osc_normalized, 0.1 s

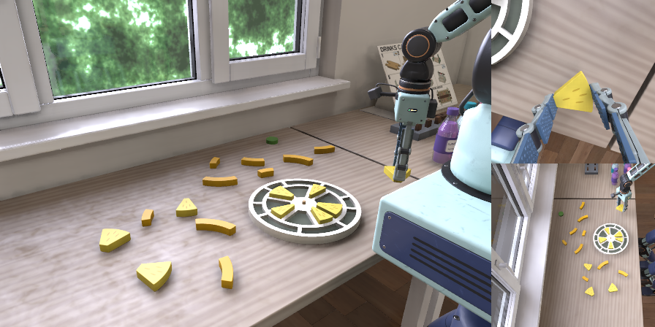R 324 -254 81, 0 -1 -100, 59 -81 0, 53. Base. Camera -126 521 466, 74 -53 -42, -58 -81 0

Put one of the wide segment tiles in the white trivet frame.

[0.026, 0.072, -0.001, 0.011, -0.001, -0.111, 0.33, 0.000, 0.000, 0.000]
